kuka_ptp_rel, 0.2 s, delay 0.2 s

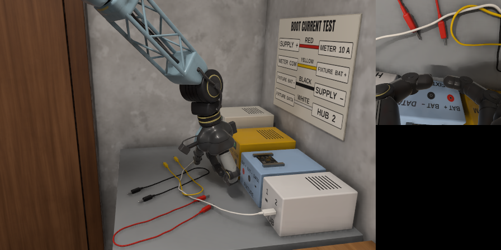R joints 4 50 11 82 -19 33 -64, 917 28 858, 28 -3 -96, 18 98 2, 16, tips 0 -21 158, 30 125 157, 0 19 160, -30 125 157. Torso joints 464. Camera 390 -631 1261, 50 82 -28, 85 -52 0

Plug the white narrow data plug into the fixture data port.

PTP_REL {A1 -1.17, A2 2.83, A3 3.22, A4 -4.82, A5 -0.81, A6 3.63, A7 -5.48}
GRIP(16.2)
